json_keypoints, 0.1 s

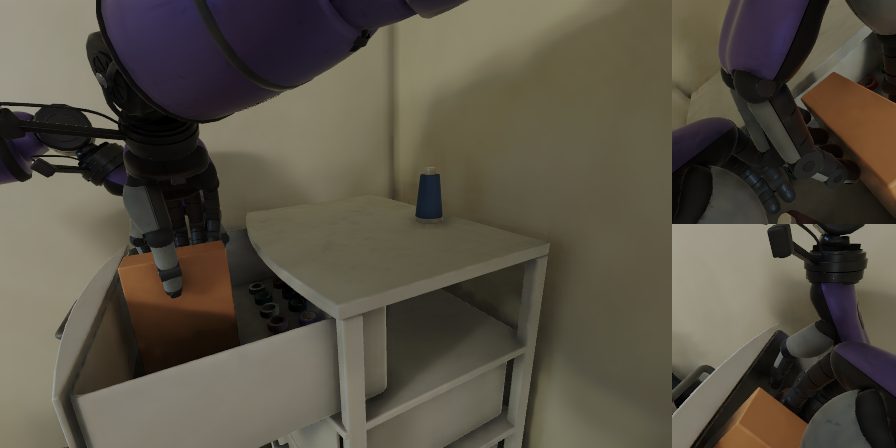R 724 310 1198, 0 0 -100, 61 79 0, 57, tips 27 37 218, 37 121 220, 7 121 219, -22 119 213, -48 119 191. L 823 411 1145, 0 0 -100, -75 66 0, 57, tips 26 -41 217, 37 -124 220, 7 -123 219, -22 -122 213, -48 -126 192. Camera 394 -183 1418, 86 44 -28, 44 -90 -5
{"right": {"points": [724.7, 309.5, 1318.3, 700.9, 279.1, 1198.3, 748.0, 340.4, 1198.3], "thumb": [26.6, 37.4, 217.7], "index": [37.0, 120.7, 219.9], "middle": [6.7, 121.1, 219.2], "ring": [-22.2, 119.1, 213.2], "little": [-47.7, 119.3, 191.3]}, "left": {"points": [822.5, 411.5, 1265.4, 793.8, 436.8, 1145.3, 851.5, 385.8, 1145.5], "thumb": [26.0, -40.6, 217.5], "index": [36.8, -124.1, 219.6], "middle": [6.5, -123.5, 218.8], "ring": [-21.5, -121.7, 212.9], "little": [-48.3, -126.3, 191.6]}}

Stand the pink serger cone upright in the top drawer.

{"right": {"points": [724.3, 309.2, 1318.5, 701.8, 280.4, 1198.4, 746.6, 338.6, 1198.5], "thumb": [26.6, 39.9, 217.9], "index": [37.0, 117.8, 219.7], "middle": [6.6, 121.1, 219.2], "ring": [-22.1, 117.7, 212.7], "little": [-47.7, 119.2, 191.3]}, "left": {"points": [822.5, 412.8, 1318.2, 789.7, 441.5, 1198.3, 854.9, 383.8, 1198.2], "thumb": [25.9, -36.6, 217.5], "index": [36.8, -128.0, 219.6], "middle": [6.6, -127.5, 218.8], "ring": [-21.5, -128.7, 212.9], "little": [-48.3, -132.3, 190.6]}}
